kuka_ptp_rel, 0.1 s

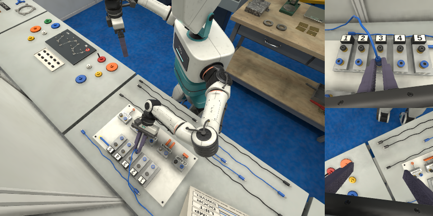R joints 115 30 -76 90 -66 115 -112, 418 -137 1176, 0 0 -100, 0 100 0, 128. L joints 107 54 -124 125 -131 87 -60, 484 347 920, 49 45 -75, 68 -73 0, 14. Torso joints 355. Base. Camera 430 606 1767, -15 -47 -87, -96 29 0

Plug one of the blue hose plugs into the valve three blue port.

R: PTP_REL {A1 0.02, A2 0.08, A3 0.03, A4 0.12, A5 0.04, A6 0.00, A7 0.06}
L: PTP_REL {A1 0.24, A2 -0.13, A3 0.06, A4 0.24, A5 -0.21, A6 0.62, A7 0.29}
L: GRIP(0.0)
